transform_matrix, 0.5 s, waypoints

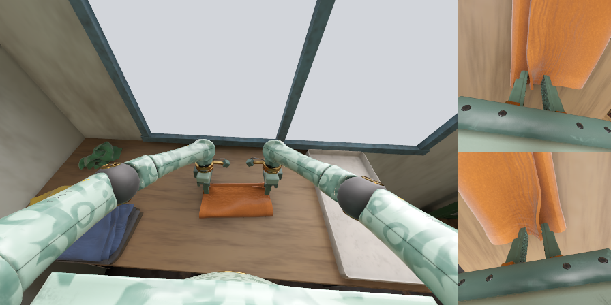R 470 -140 817, -21 0 -98, 98 -1 -21, 24. L 461 118 816, -21 0 -98, -98 2 21, 24. Base. Head 3 50. Camera 111 4 1480, 64 3 -77, 5 -100 0
right matrix: 0.012 0.978 -0.210 0.470 1.000 -0.013 -0.005 -0.140 -0.007 -0.210 -0.978 0.817; gripper: 0.024
left matrix: -0.016 -0.977 -0.214 0.461 -1.000 0.016 0.000 0.118 0.003 0.214 -0.977 0.816; gripper: 0.024
base: 0.000 0.000 0.000
head: 0.051 0.871

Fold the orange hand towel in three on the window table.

right matrix: 0.012 0.977 -0.212 0.486 1.000 -0.013 -0.004 -0.140 -0.007 -0.212 -0.977 0.829; gripper: 0.041
left matrix: -0.014 -0.977 -0.211 0.481 -1.000 0.014 -0.001 0.117 0.004 0.211 -0.977 0.829; gripper: 0.041
